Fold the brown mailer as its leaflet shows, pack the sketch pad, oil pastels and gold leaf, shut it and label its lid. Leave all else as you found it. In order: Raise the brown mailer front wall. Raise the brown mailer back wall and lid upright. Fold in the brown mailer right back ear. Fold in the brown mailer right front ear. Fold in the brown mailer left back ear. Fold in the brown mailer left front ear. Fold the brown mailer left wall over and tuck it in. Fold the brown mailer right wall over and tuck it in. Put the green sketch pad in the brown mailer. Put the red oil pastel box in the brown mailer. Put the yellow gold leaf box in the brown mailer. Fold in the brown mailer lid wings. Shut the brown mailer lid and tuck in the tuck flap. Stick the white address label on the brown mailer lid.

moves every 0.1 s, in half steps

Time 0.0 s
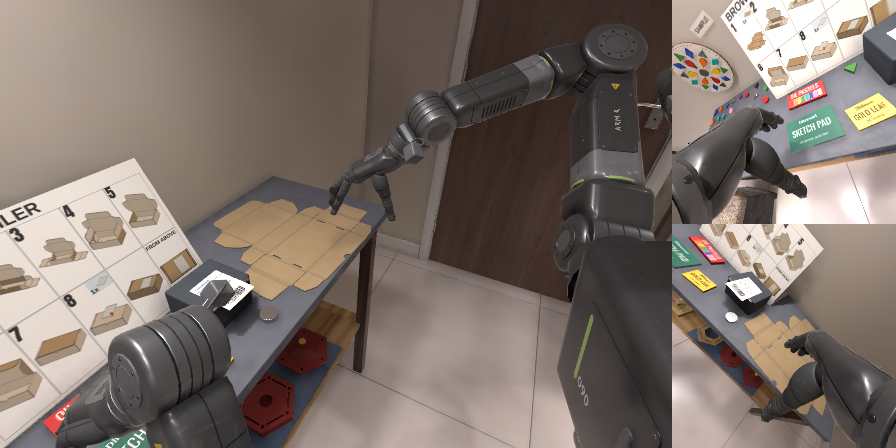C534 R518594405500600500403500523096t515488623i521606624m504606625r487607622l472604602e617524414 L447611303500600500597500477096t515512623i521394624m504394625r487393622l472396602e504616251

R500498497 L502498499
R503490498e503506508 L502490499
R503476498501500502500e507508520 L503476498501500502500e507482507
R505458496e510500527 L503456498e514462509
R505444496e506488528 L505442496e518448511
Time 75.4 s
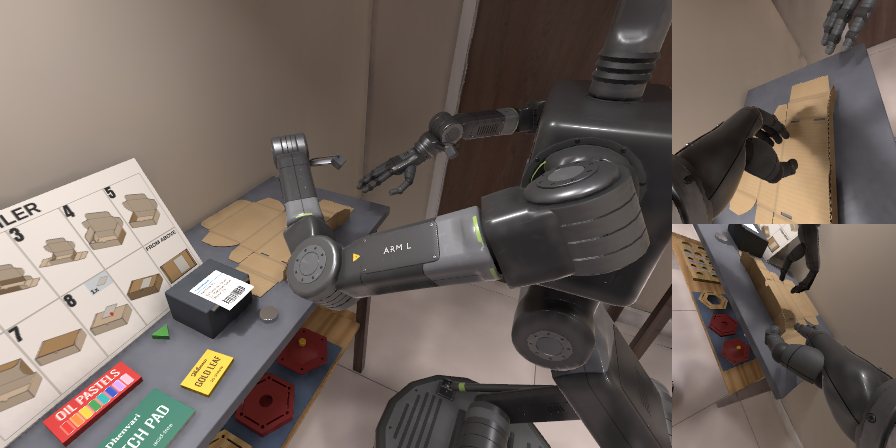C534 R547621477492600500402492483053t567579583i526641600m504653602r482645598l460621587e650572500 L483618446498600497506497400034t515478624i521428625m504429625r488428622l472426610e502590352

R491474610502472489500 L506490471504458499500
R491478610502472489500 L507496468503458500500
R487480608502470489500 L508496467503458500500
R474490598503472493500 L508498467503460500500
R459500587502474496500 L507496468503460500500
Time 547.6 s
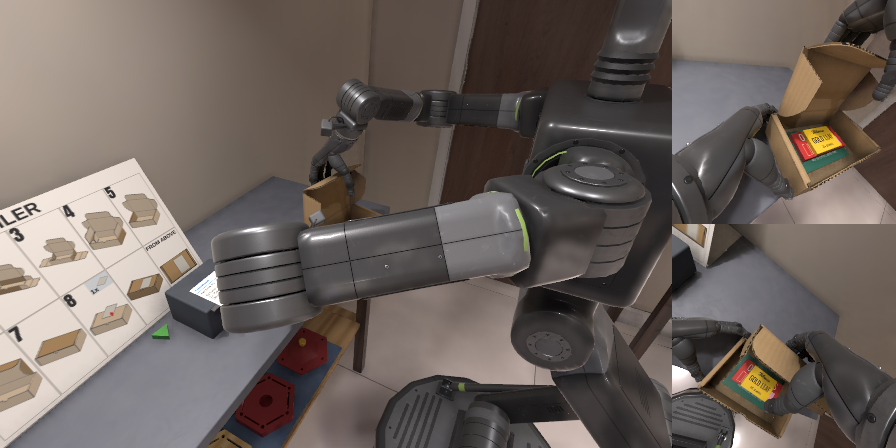C534 R504602441523596485419528552082t515498624i521595625m504595625r488596622l472596606e571565488 L497630420559557557570500428096t496508621i522377614m504384620r487381616l469375583e489557314

Li500503503r500507504
Li500504503m500504502r500508504
Li500504503m500503501r500506503
Li500504503
Lt504501500i500507504m500503501r501503501l500502503
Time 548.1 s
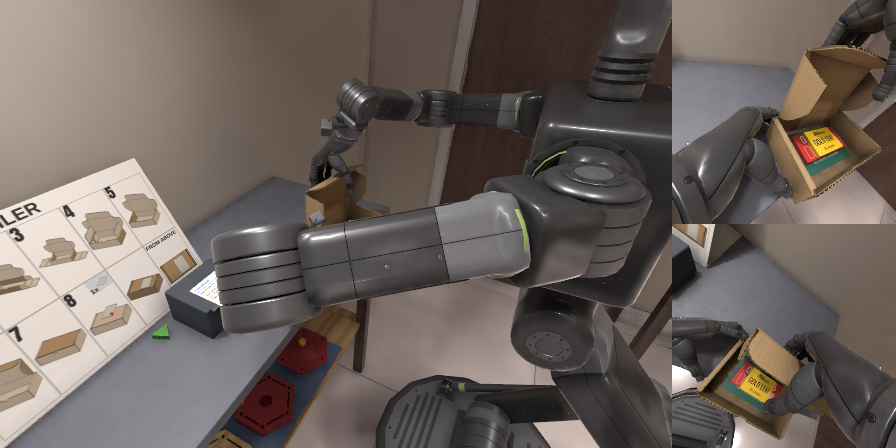C534 R504602441523596485419528552082t515498624i521595625m504595625r488596622l472596606e571564488 L497630420559557557570500428096t496507621i522381618m504388622r487390621l469375583e489557314

L496496495t518512498i499508503m500499500r501497497l502512513
L489494488t518516496i499500498m500493496r500491493l502507508
L485492476t510519492i499490491m500489492r500487491l501501501
L489492464498498501500t503518488i500484487m500488490r500486490l499493492e505488469
Re500492500 L502494454498494501500t501513489i500488490m500490491
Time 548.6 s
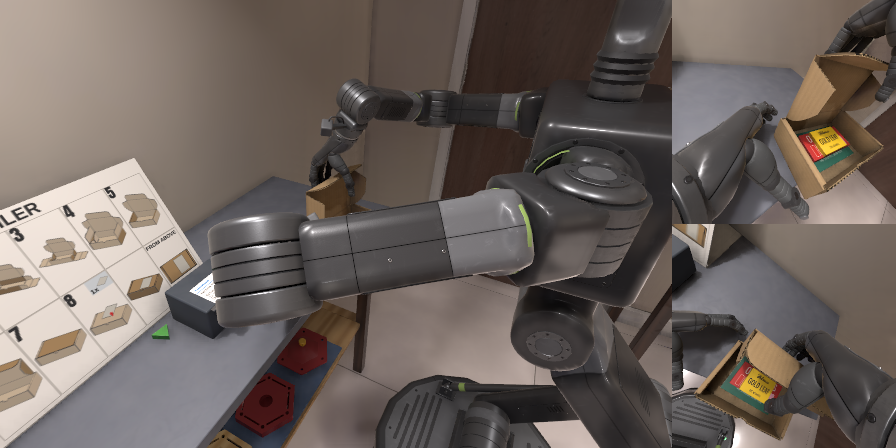C534 R504602442523596485419528552082t515498624i521595625m504595625r488596622l472596606e571565488 L495629416558558557570499429096t514532611i521374610m504376613r488375610l471379589e489554312

L516494451497492502500t501506494m500492494r500492493l498495494
L533494454498492501500t501502497
L545496460l499497496
L550498464498496501500m500499499
L549496465
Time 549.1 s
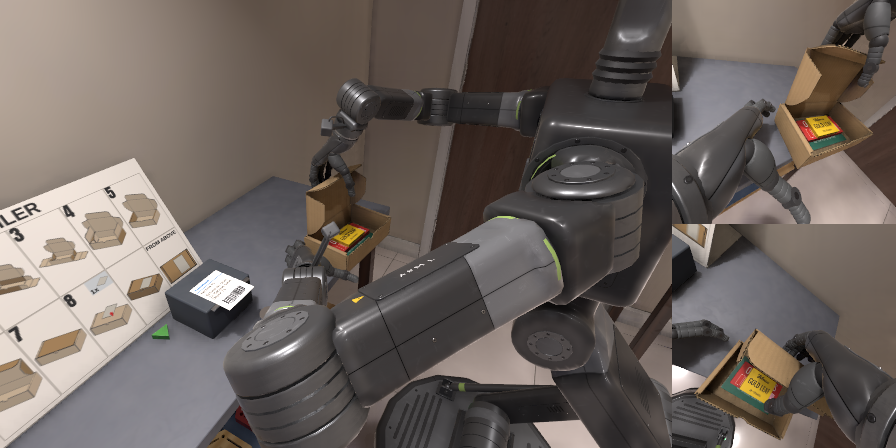C534 R504602441523596485419528552082t515498624i521595625m504595625r488596622l472596606e571563488 L503629406555559559574499432096t515536606i521371607m504370608r487369604l470377585e498566292

L551498461497496502500
L555496463500496503500
L554498466500494503500
L551500465
L550500466498496501500
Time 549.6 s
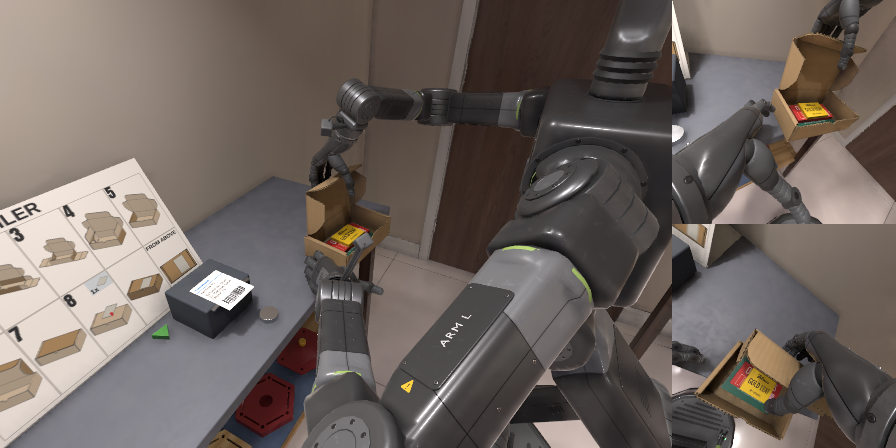C534 R504602441523596485419528552082t515498624i521595625m504595625r488596622l472596606e571564488 L514629397552561560576500435096t515536606i521371607m504370608r487369604l470377585e512578278

L553500467498496501500
L555500470497496502500
L556502472497494502500
L555502480495496504500
L553504488495496504500
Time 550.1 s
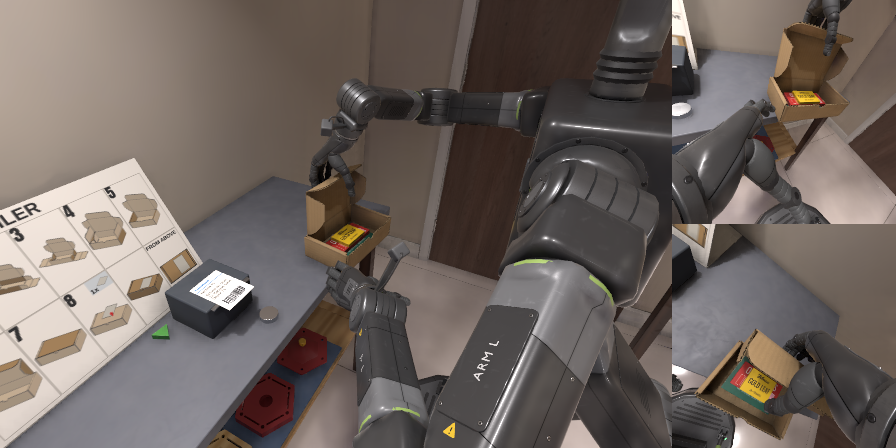C534 R504602441523596485419528552082t515498624i521595625m504595625r488596622l472596606e571564488 L526630390548564560579500438096t515536606i521371607m504370608r487369604l470377585e523582270

L551504505495496504500e523534501
L548504525497496502500
L545502539497498502500
L544500544497498502500
L543502546
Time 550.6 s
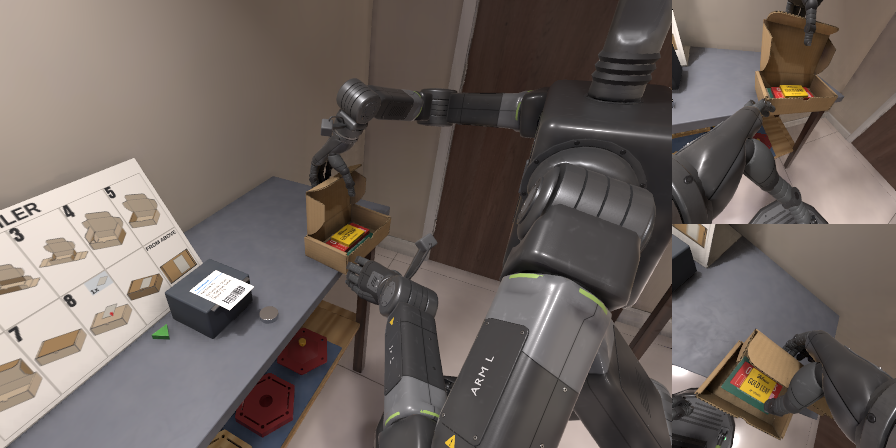C534 R504602441523596485419528552082t515498624i521595625m504595625r488596622l472596606e571564488 L537631397545566560580499440096t515536606i521371607m504370608r487369604l470377585e528594274

L540504548
L536504550
L536502550
R501498502 L536502550
L534502550e512546558
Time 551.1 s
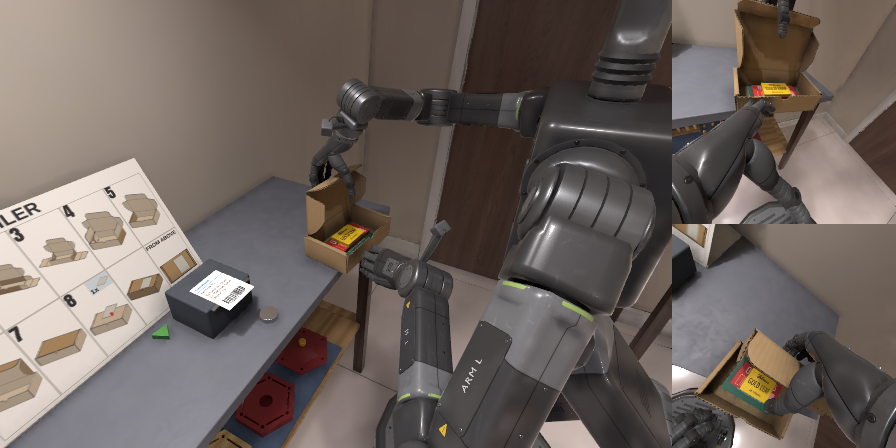C534 R504602441523596485419528552082t515498624i521595625m504595625r488596622l472596606e571564488 L545632408545566560580499440096t515536606i521371607m504370608r487369604l470377585e532608286

L529500550
L523498552
L517498547
L510498537
L505500524
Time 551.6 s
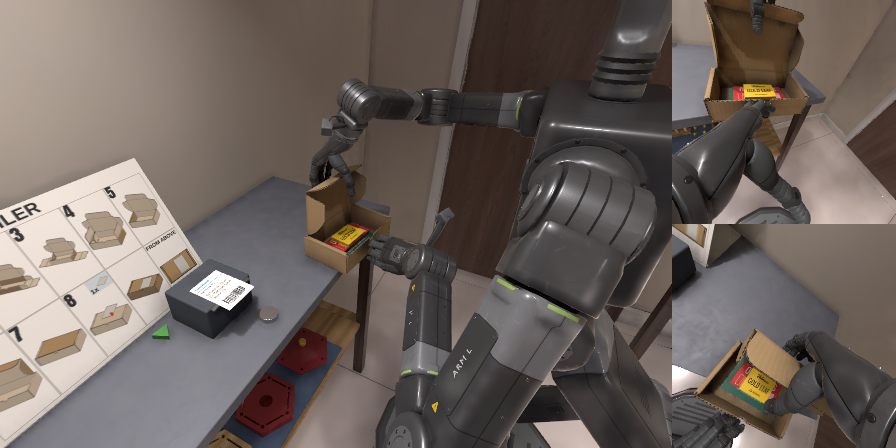C534 R504602442523596485419528552082t515498624i521595625m504595625r488596622l472596606e571564488 L549632419545567560580499440096t515536606i521371607m504370608r487369604l470377585e534617298

hold
hold
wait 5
L502500503
L503498508500498500500
R500498503 L508498514500496500500
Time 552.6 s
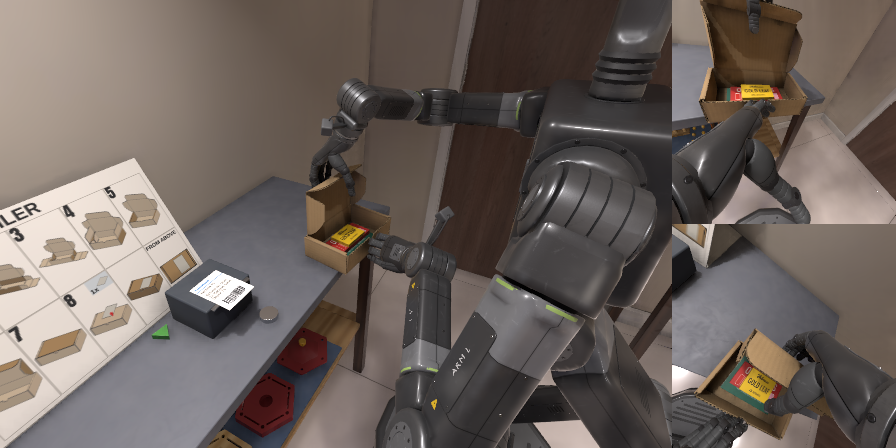C534 R504602442523596485419528552082t515498624i521595625m504595625r488596622l472596606e571564488 L550632420545566560580499441096t515536606i521371607m504370608r487369604l470377585e534618301

R496500505 L508498519500494500500
R493500510 L502498520500494500500
R491500511501498502500 L492498520
R489498513 L486498518498496501500
R491498514 L486498518
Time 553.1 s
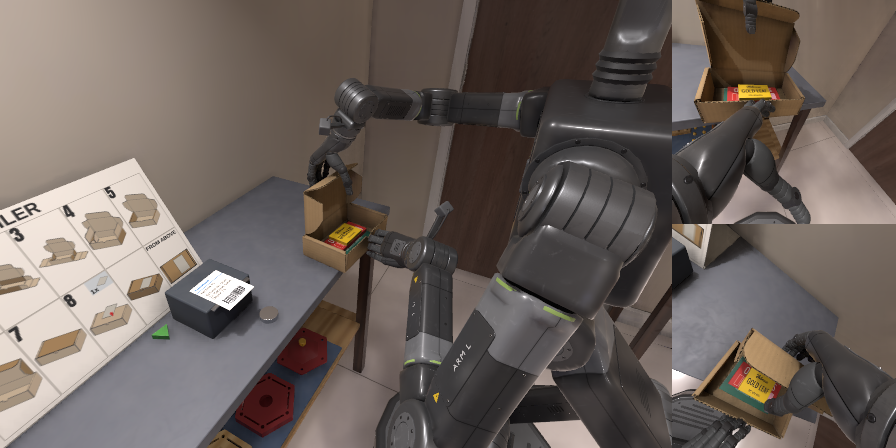C534 R502602444523596485418527551082t515498624i521595625m504595625r488596622l472596606e571564488 L549632425542567561583499444096t515536606i521371607m504370608r487369604l470377585e537621306

R491498514 L487498517500496500500
R492498513 L487500519501496502500m500499500
R491498511 L486500518501496502500
R491498514501500502500 L486500518500496500500e492502520
R491500514 L486498518500496500500
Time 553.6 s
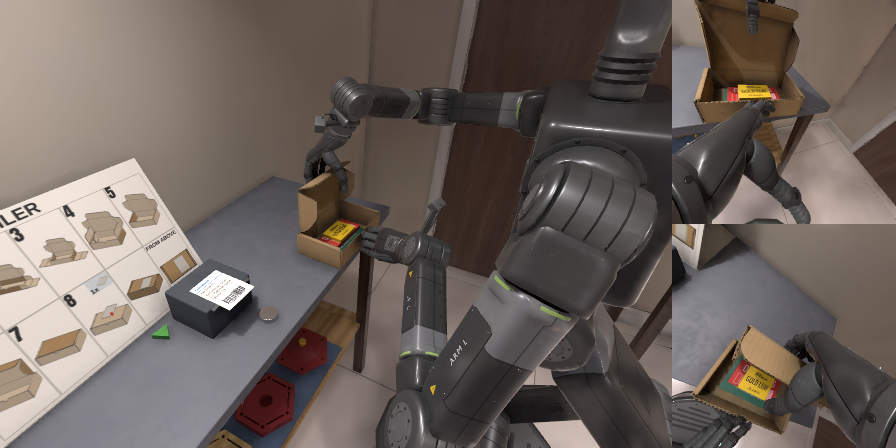C534 R500602447523596486418527551082t515498624i521595625m504595625r488596622l472596606e571563489 L546632429540567563585500447096t515536606i521371607m504370608r487369604l470377585e536622310

R492500513 L487498517500496500500
R493500507 L491498514500496500500
R496498505 L493498510
R498498501
hold
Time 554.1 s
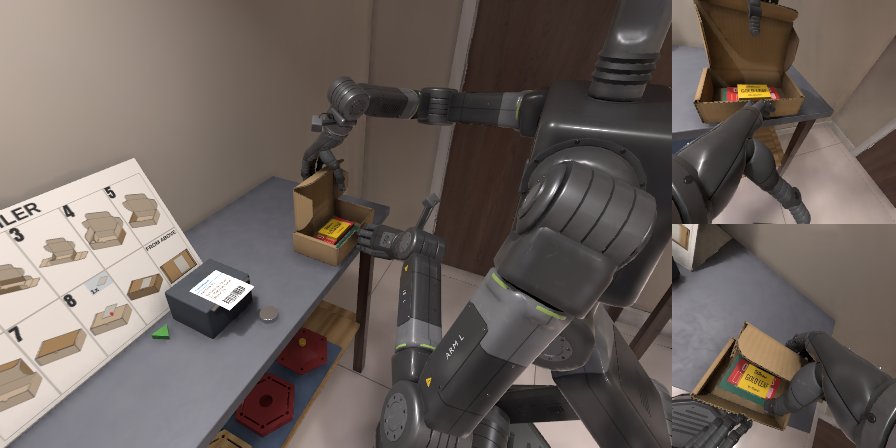C534 R498602449522596486418526551082t515498624i521595625m504595625r488596622l472596606e571563489 L543632432539567564586499449096t515536606i521371607m504370608r487369604l470377585e536622313

Lm500500499
hold
R502498499500498500500
hold
Lm500499500
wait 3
R499498498
hold
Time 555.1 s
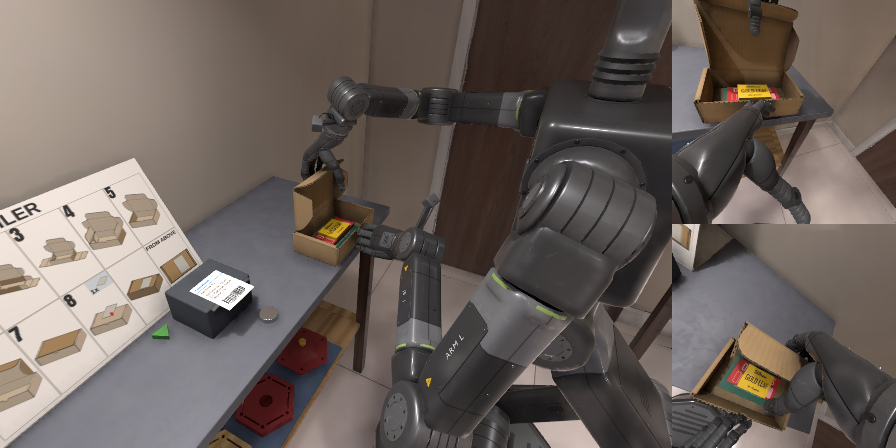C534 R498602449522596486418526550082t515498624i521595625m504595625r488596622l472596606e571563489 L543632432539567564586499449096t515536606i521371607m504370608r487369604l470377585e536622313

Lm500499499
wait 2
R503496498500496500500 L498498501
R503494498500492500500 L496498501m500499500
R503494498500492500500 L492498503
R503496498 L492498503
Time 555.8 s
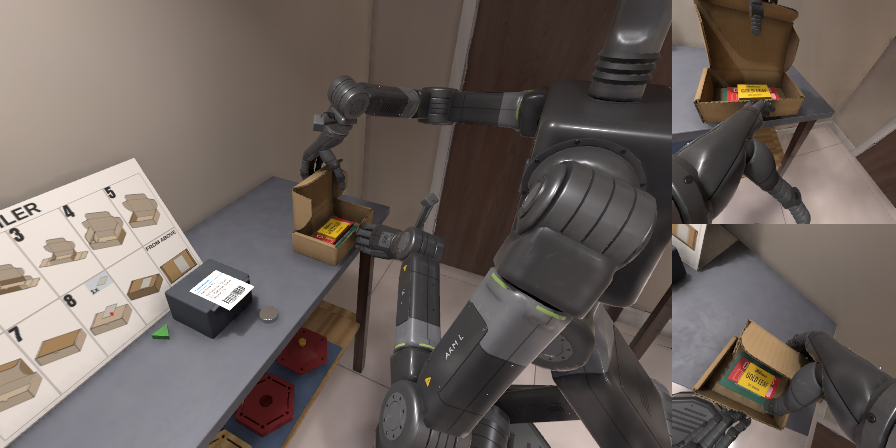C534 R498602449523596487416527547082t515498624i521595625m504595625r488596622l472596606e571563489 L542632432539567564586499449096t515536606i521371607m504369608r487369604l470376585e535622313

R503496498 L491498504
R505496496 L490498503500498500500
R505494496 L490498503
R505496496 L490498503
R505496496 L490498503
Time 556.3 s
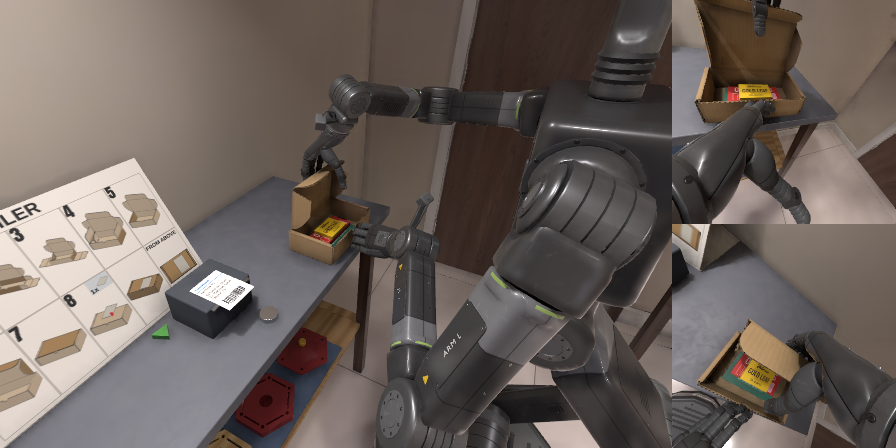C534 R499601449523596487416526547083t515498624i521596625m504596625r488596622l472596606e571563489 L540632433538567564586499450096t515536606i521371607m504370609r487369604l470376585e534622314

R505498496499500498500i500498501m500498501 L488498504
L488498504m500498498
R506500498 L490498503
L491498504
R506500498i500497500 L491500504m500497498
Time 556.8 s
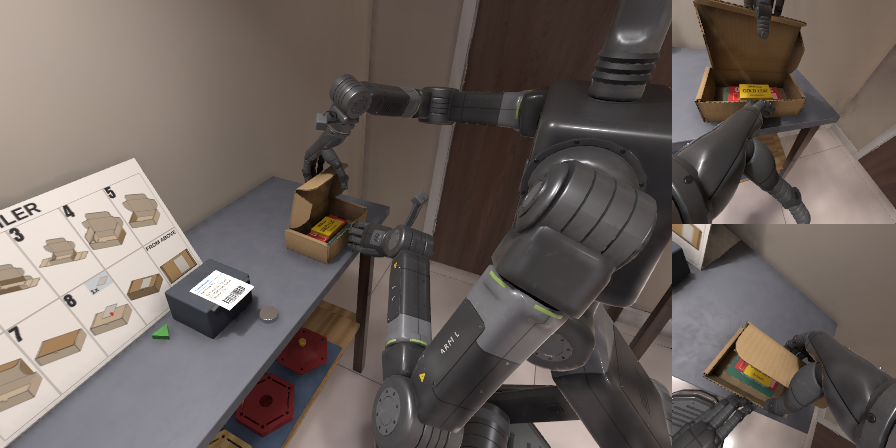C534 R499601448524596487416527547083t515498624i521597626m504596626r488596622l472596606e572563489 L538632434538567564586499450096t515536606i521371607m504371609r487369604l470376585e533621315

R505500496m500497500 L489500505m499496498
R505502496 L491498504
L491498504m499496498
R503502498499498498500 L492498503500498500500
Ri499497500 Lm500496498
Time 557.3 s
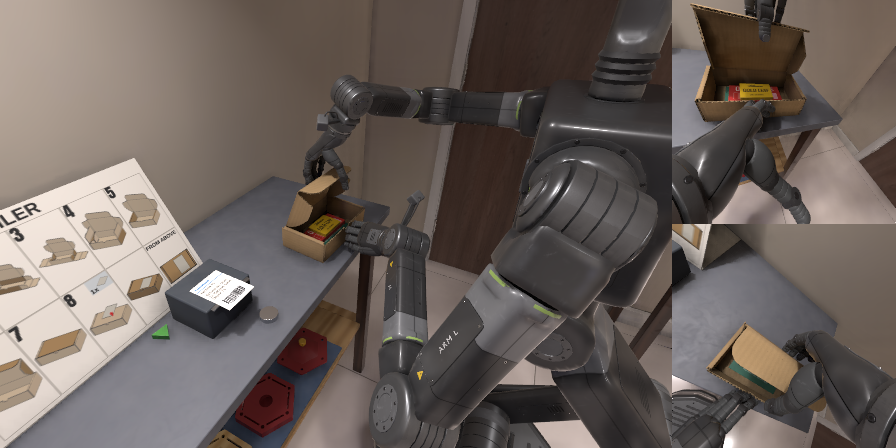C534 R500601448523596487416527547082t515498624i521596625m504596626r488596622l472596606e572563489 L536632435538567564587500450096t515536606i521371607m504371609r487369604l470376585e532621316

hold
R503500498m499497499 Lm500495497
hold
Ri500497501m500498500
hold
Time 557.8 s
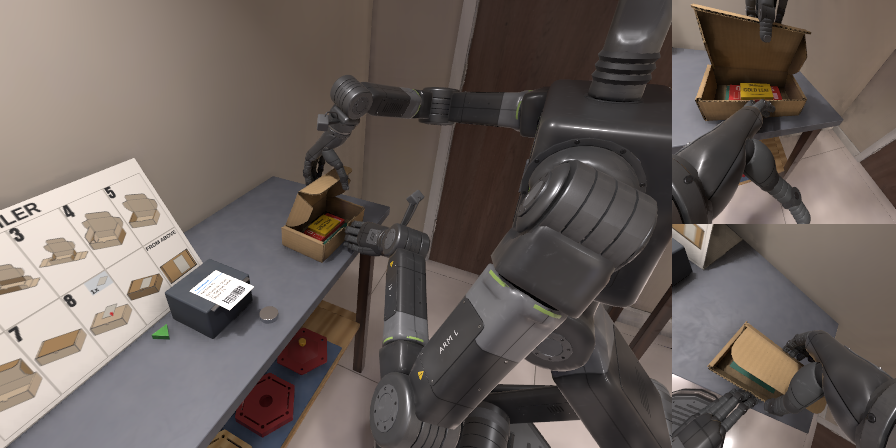C534 R500601448524596486416527546082t515498624i520596625m503595625r488596622l472596606e572563490 L536632435537567564587499450096t515536606i521371607m504370608r487369604l470376585e532621316

R503500498500502497500
R503500493498506494500
R503502490497506492500i501496500
R507506490494504492500
R509510491495502494500
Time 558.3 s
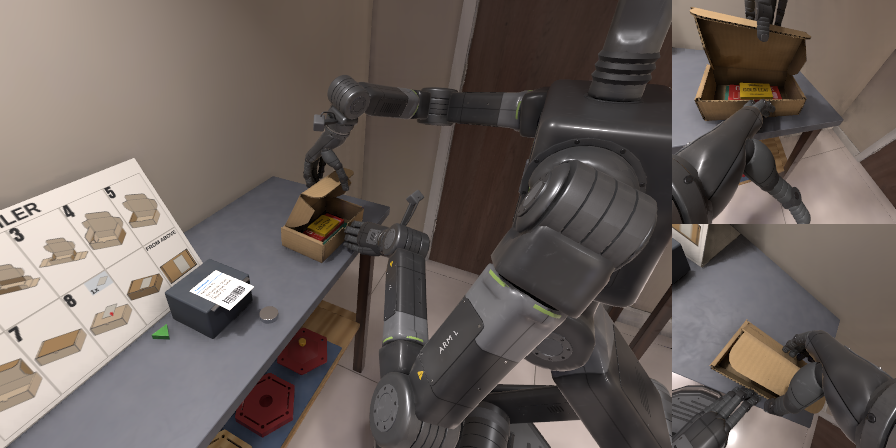C534 R500602447526595485418530548081t515498624i521595625m504595625r488596622l472596606e571563488 L535632436537567564587499450096t515536606i521371607m504369608r487369604l470376585e532621316

R510512493
R510514493i500498501
R510514493500498500500
R508516494501498502500
R505516496502500503500m501499500 Lm500498499
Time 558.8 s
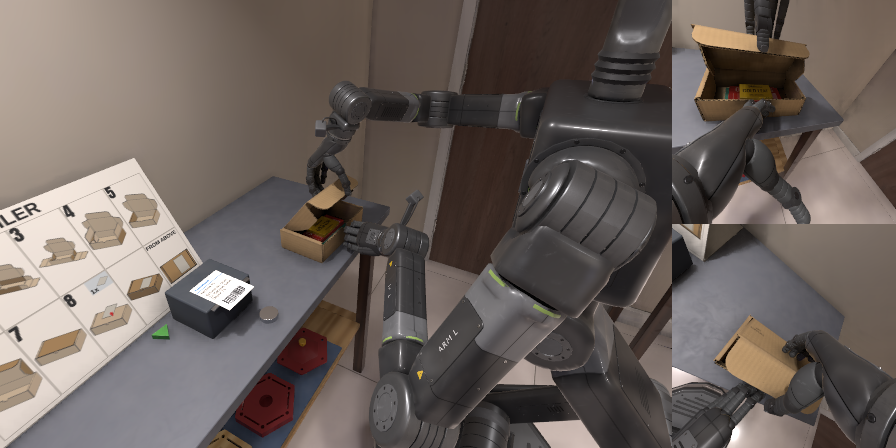C534 R502605446527595484418532548081t515498624i521594626m504595625r488596622l472596606e571565489 L535632436537567564587499450096t515536606i521371607m504368607r487369604l470376585e532621316

R506516498502500503500i500499500 L500498500
R504516499502500503500 Lm500499499
R503516500m500500501
R502514499501500502500i500501500
Lm500499500
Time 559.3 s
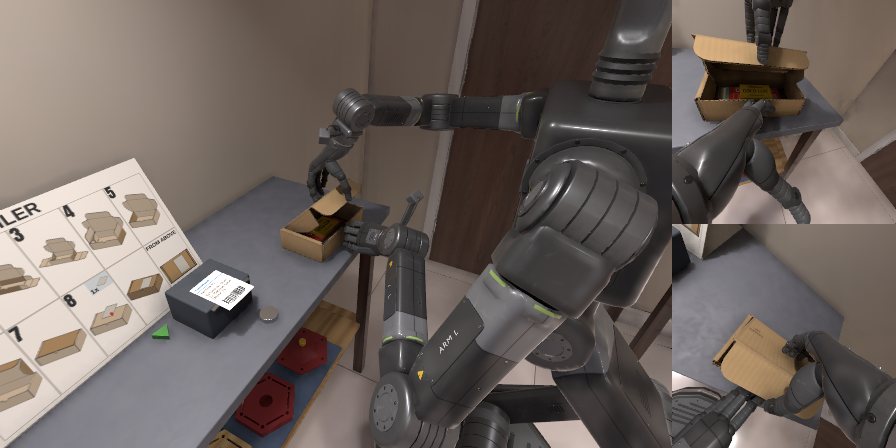C534 R502608446524596485417529549081t515498624i521594626m505595626r488596622l472596606e573567489 L535632436537567564587499450096t515536606i521371607m504369607r487369604l470376585e532621316

R502506499
hold
Ri500501500 Lm501500500
hold
Rm499500500
R503504498
R504508499
R503510500 Lm500501500
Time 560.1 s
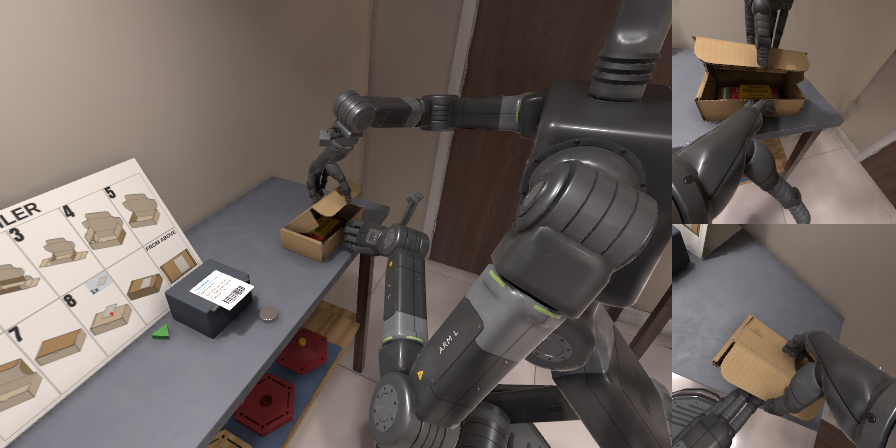C534 R502609446524596486417528549082t515498624i521595626m504596625r488596622l472596606e573568489 L535632436537567564587499451096t515536606i521371607m504369608r487369604l470376585e532621316

R503512500m500499500
R503512500500500500500e504498502
R504514499501500502500m500499500
R503512500
R502510499501500502500i500500499
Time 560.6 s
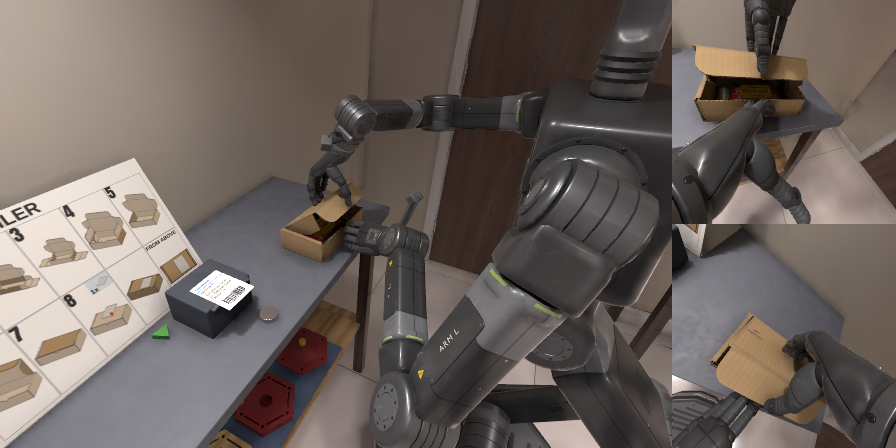C534 R502611446523597487417526549082t515498624i521595626m504595625r488596622l472596606e574568489 L535632436537567564587499450096t515536606i521371607m504370608r487369604l470376585e532621316

Rm500499501
hold
R503504500
Ri500500501
Rm501500501
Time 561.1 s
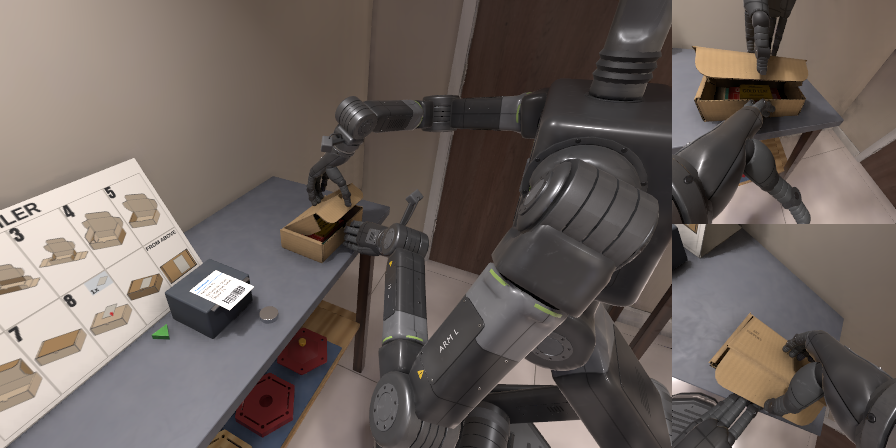C534 R502611446522597487416525549082t515498624i521596625m504595625r488596622l472596606e574568490 L535632436537567564587499450096t515536606i521371607m504370608r487369604l470376585e532621316

R504506499502502503500t500503500i500497500m500499500r500496500l500497501
R504512499508502511500t500510501i500493500m500497500
R505514496509500516500t501521501i500488501m500494500
Rt501513501i500494501m500497500r500496500l500497501
R503504498502500503500t500505500m500497500r500494500l500495502
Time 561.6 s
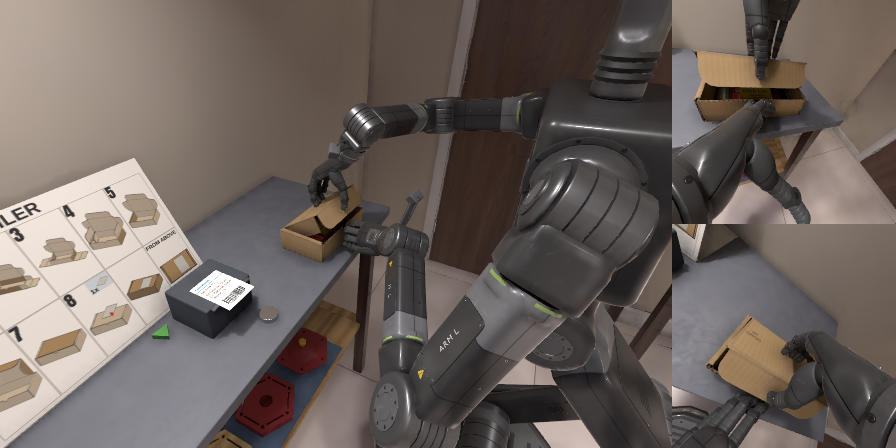C534 R502613446514599492415516550066t515510625i521589626m504592625r488590622l473592608e575569490 L535632436537567564587499450096t515536606i521371607m504370608r487369604l470376585e532621316

Rm500497500r500494500l500495502
R502502499t500502500i500496500l500496501
Rt500502500
R502504499500500500500
R503506498503500508500t500504500m500497500
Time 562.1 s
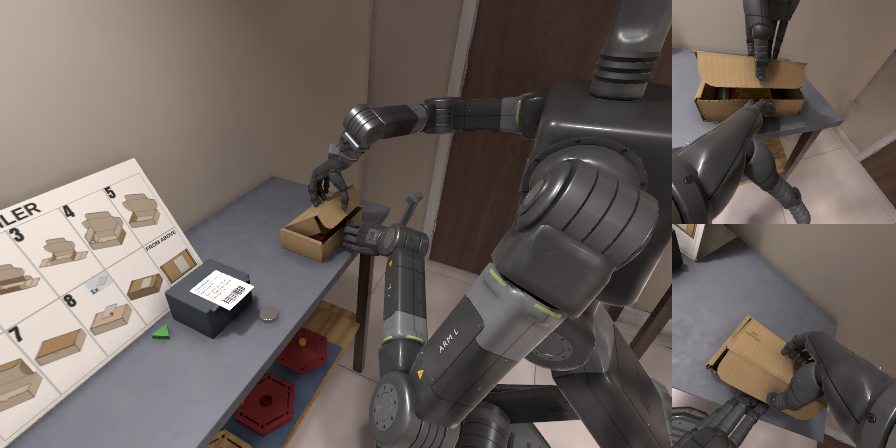C534 R502613446513599492415515551067t515508625i521588626m504591625r488585622l473587609e575569490 L535632436537567564587499450096t515536606i521371607m504370608r487369604l470376585e532621316

R503510498508500514500r500499500
R504510499507500513500i500496500l500499500
Rm500498500
R500502500501500502500t500505500m500498500r500499500l500499500
Ri500497500m500498500
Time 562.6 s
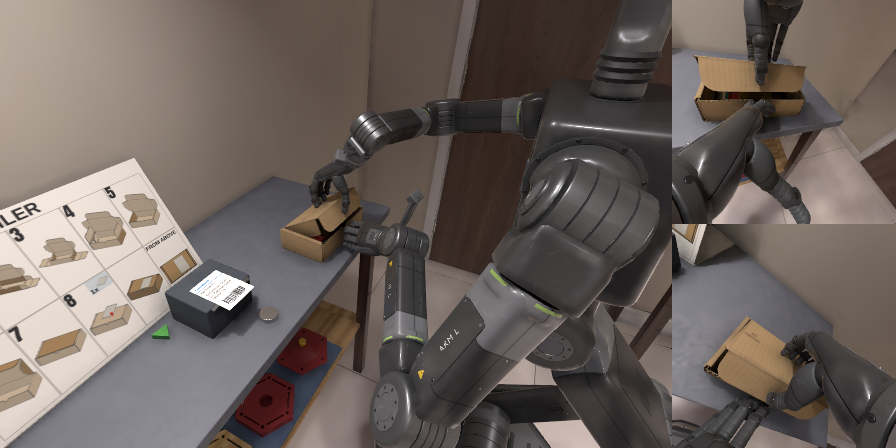C534 R502614446506600496414508551065t515508625i521587626m504589625r488584622l473586609e577571491 L535632436537567564587499450096t515536606i521371607m504370608r487369604l470376585e532621316

Rr500499500l500499500
Rt500503500i500498500
Rt500502500i500499500m500499500
R501502502502500503500t500505500i500497500m500498500
R500506503506500508500
R500508503506500508500t500506500m500498500r500499500
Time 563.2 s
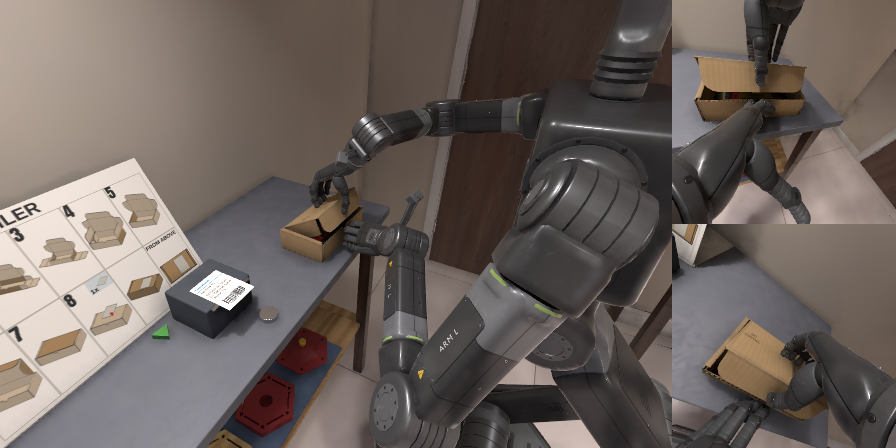C534 R502615446503600498414504551063t515508625i521585626m504587625r488583622l473585609e577571491 L535632436537567564587499450096t515536606i521371607m504370608r487369604l470376585e532621316

Rt500507500i500497500m500498500r500498500l500499500
R498502501501500502500i500497500
Rm500498500
Rl499499500
hold
R500502500501500502500
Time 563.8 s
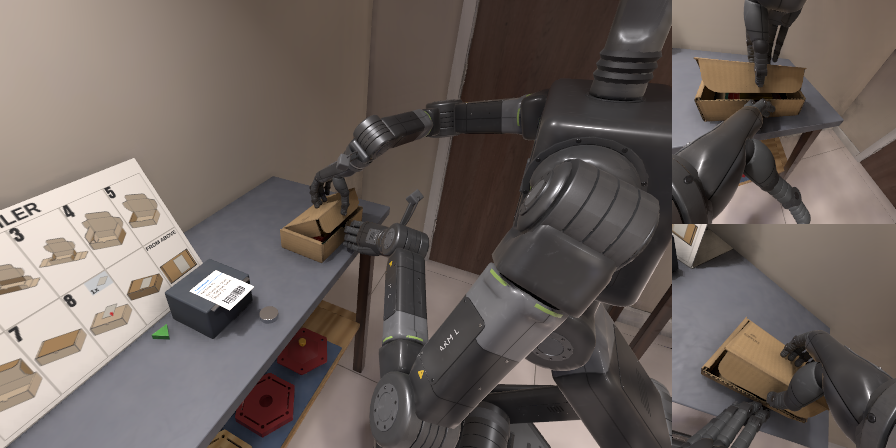C534 R501615446502600499414502551061t515509625i521584626m504586625r488582622l472583610e577572491 L535632436537567564587499450096t515536606i521371607m504370608r487369604l470376585e532621316

R498502501504500505500 L504498495
R497504502506500508500 L507498493
R497506502506500508500t500507499i500497500m500498500r500499500 L513498488e499500488
R500508500504500509500i500496500m500497500r500498500l500499500 L518498484
R502508499504500509500t501507500r500497500l500498500 L520498480
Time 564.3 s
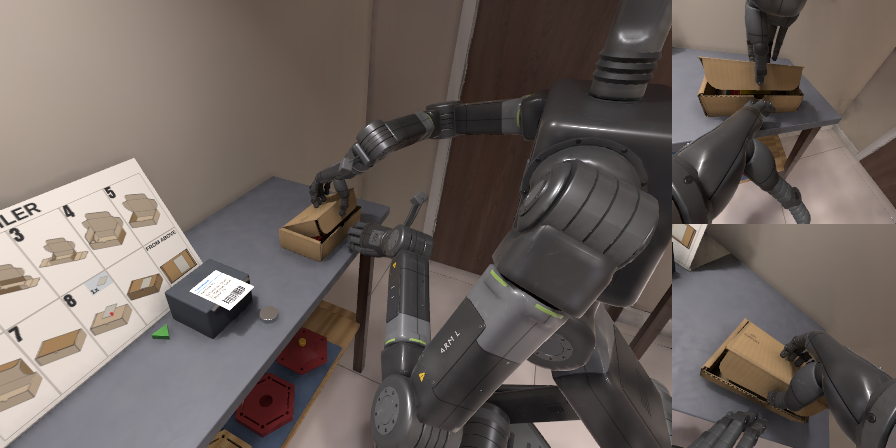C534 R501616447497600502414496551058t515511624i521583626m504585625r488581622l472582610e578573491 L537632434537567564587500450096t515536606i521371607m504370608r487369604l470376585e532621314

R504508499504500509500t501507500 L520498480
R504508499505500506500 L518500484
R503506500504500505500 L513500488
Rt501507500i500496500m500496500r499499500l500499500
hold
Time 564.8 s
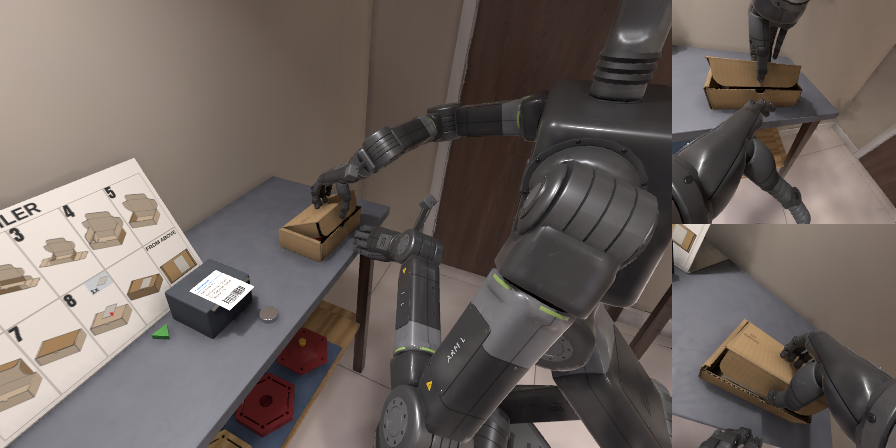C534 R501617446491599505414490551056t515512625i521582626m504584625r488578622l472581609e579574491 L541632430537567564587499450096t515536606i521371607m504370608r487369604l470376585e535621311

Rr500499500 L500498500
R500504500t500507499
hold
R500504500500500500500
R498504501501500502500
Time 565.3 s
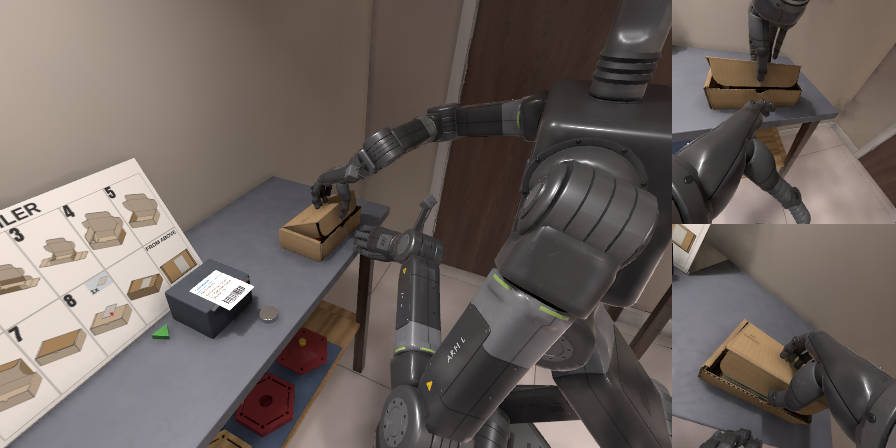C534 R501617446490599506414489551055t515512624i521581626m504584625r488578622l472580609e579574491 L541632430537567564587499450096t515536606i521371607m504370608r487369604l470376585e535621311

R498504501502500503500
R500506500504500505500
R503508500505500506500
R504512499504500509500e504504502
R504512499505500511500
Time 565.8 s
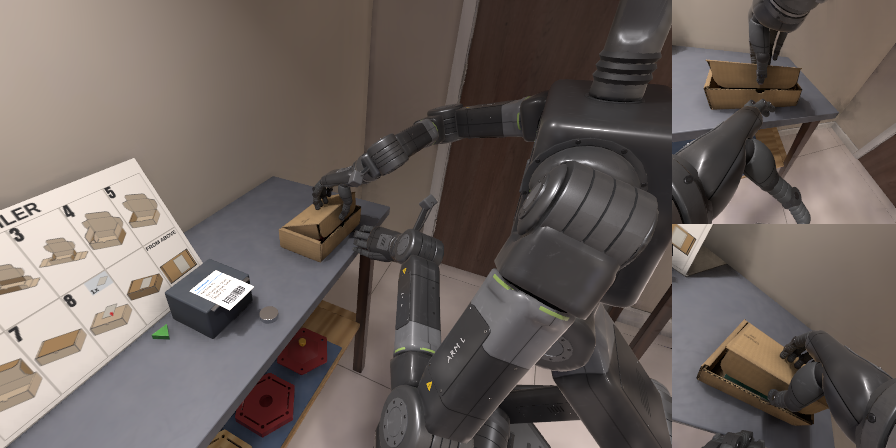C534 R501618446485598509415482550054t515513624i521581626m504583625r488578622l472580609e580575491 L541632430537567564587499450096t515536606i521371607m504370608r487369604l470376585e535621311

R503514498507500510500
R502514499507500510500
R502514499507500510500
R503512500505500511500
R503512500504500509500
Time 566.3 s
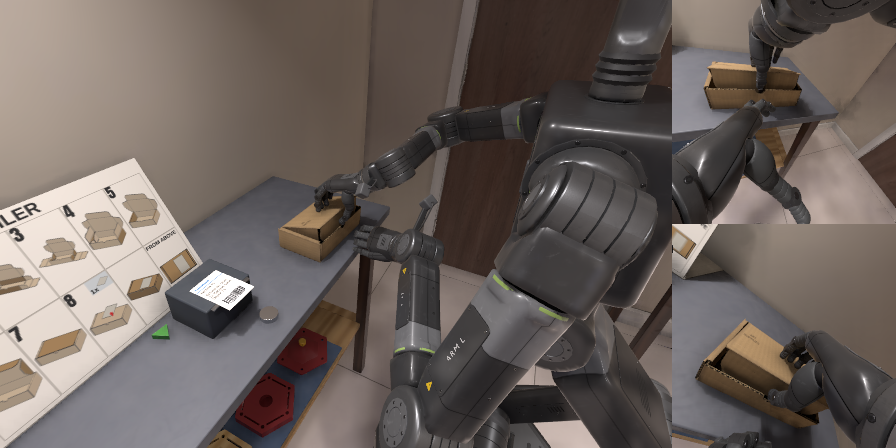C534 R502620446476596514417472549054t515513624i521581626m504583625r488578622l472580609e581578491 L541632430537567564587499450096t515536606i521371607m504370608r487369604l470376585e535622311

hold
R500506500501500502500
R500504500
hold
hold
R506502498493500487500t500503500i500499500m500499500
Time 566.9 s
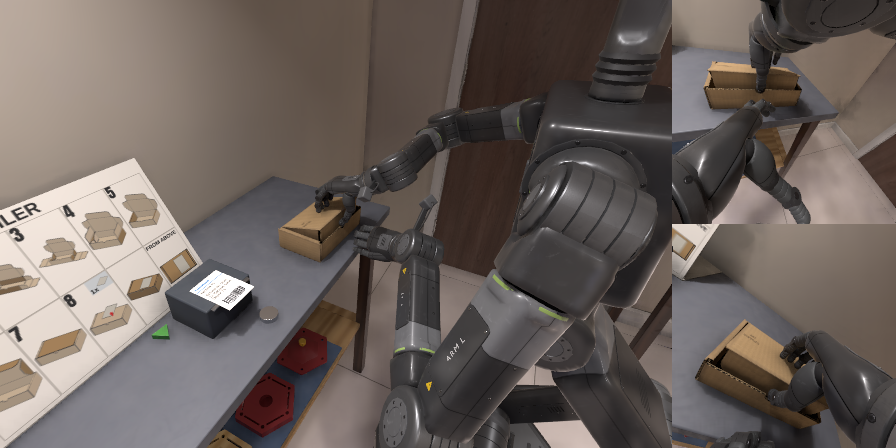C534 R502621446474595515418470549054t515513624i521581626m504583625r488578622l472580609e581579491 L541632430537567564587499450096t515536606i521371607m504370608r487369604l470376585e535622311

R509500496486498473500t500499500i500499500m500499500
R509496496481498467500i500501500m500500499r500501500l500501500
R504494499480498465500t500498500i500501500m500501500r500502500l500502500
R502494499482500469500t500497500i500501500r500503500l500503500e487476499
R500494500483500470500t500496500i500501500m500502500r500504500l500503500
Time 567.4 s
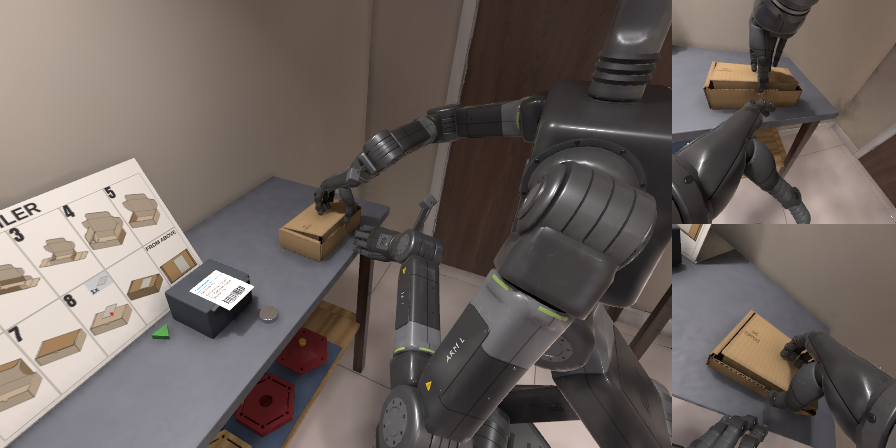C534 R504620445499600501413498550060t515510624i521585626m504587625r488580622l472583610e580575492 L541632430537567564587499450096t515536606i521371607m504370608r487369604l470376585e535622311

R498494501483500473500t500491500i500507500m500507500r500512500l500510499
R498496501485500476500i500508500m500508500r500511500
R498498501489500481500i500508499m500507500l500506499
R500502500493500487500i499505499m500505500
R500506500
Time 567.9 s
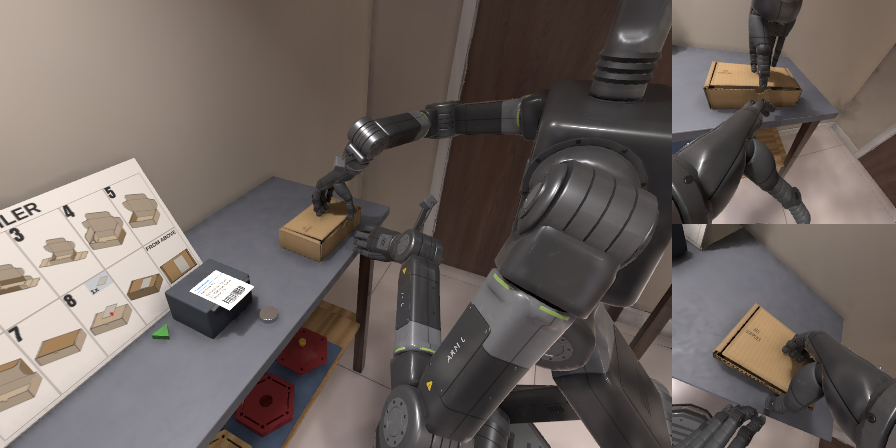C534 R504620445514599492415516549076t515502624i521594625m504593625r488592622l472592608e577572491 L541632430537567564587499450096t515536606i521371607m504370608r487369604l470376585e535621311

R500506500498500497500i500498500
R500506500m500503501l500501500
hold
hold
Ri500499500
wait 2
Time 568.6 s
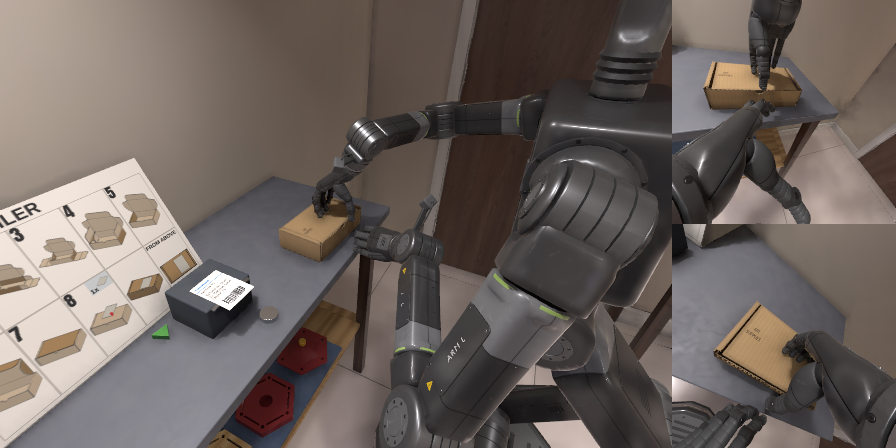C534 R505620445515598491415518549076t515502624i521591625m504594625r488592622l472593608e577573490 L541632430537567564587499450096t515536606i521371607m504370608r487369604l470376585e535621311

R500492500m500502500 Lt500495505i500505505m500505505r500506505l502506506
R498480501 Lt500489509i500511509m500511509r500511509l502510511
R494466505m500500501 L498494494500498507500t500489509i500511509m500512509r500512510l501512511
R491458509m500496500 L495488484502496513500t500491507i500512509m500512509r500512509l500512509
R488456511 L492480471501492522500t500494504i500511508m500511508r500512508l500511508
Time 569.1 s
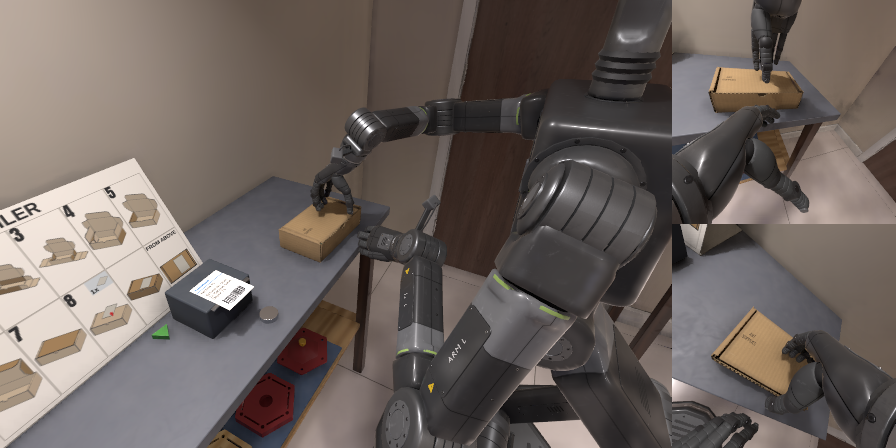C534 R503615446516598491415518549075t515502624i521591625m504593626r488592622l472593608e576571491 L540631429533568565587504452096t515523617i521385619m504385620r488385617l472392600e536621310

R483456515 L486476461503488528500t500496502i500513507m500512506r500513506l501510506
R476460518501500502500m500499500 L473474453503486532500t500496501i500514505m500513503r500513503l501508505
R472468523 L463480445503486532500t500494503i500514503m500512502r500512501l500506503e513488446
R468478523502500503500e492480499 L453486442501486532500t500492504i500508501m500510501r500511500
R466486525504500505500 L453490442501486532500t500491504i500509500m500512500r500512500l500504502
